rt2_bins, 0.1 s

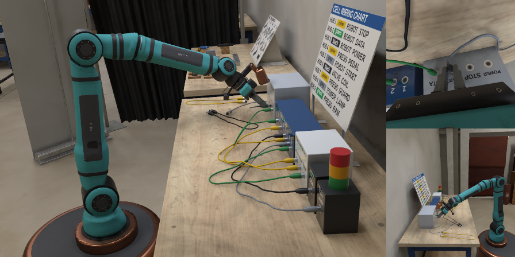R 730 265 61, 70 7 -71, -10 99 0, 14. Base. Camera 674 -1350 608, -14 92 -37, 99 12 -8

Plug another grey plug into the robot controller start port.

0 130 128 128 128 127 128 255 128 128 128
